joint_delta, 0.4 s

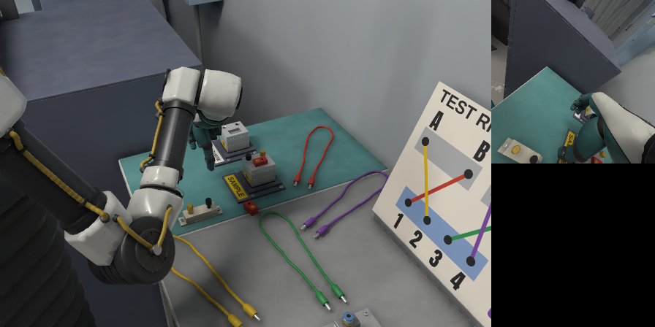R joints 6 28 116 50 -86 -29, 431 -262 118, 1 -1 -100, 69 72 0, 72, tips 15 3 124, 24 90 125, 6 90 125, -10 40 66, -21 39 59. Torso joints 430. Base. Camera -284 -684 717, 72 33 -61, 39 -92 -3

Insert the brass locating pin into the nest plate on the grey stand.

R281651624546683577501t499500500i500500500m501501500r500499499l500500500 B500500500
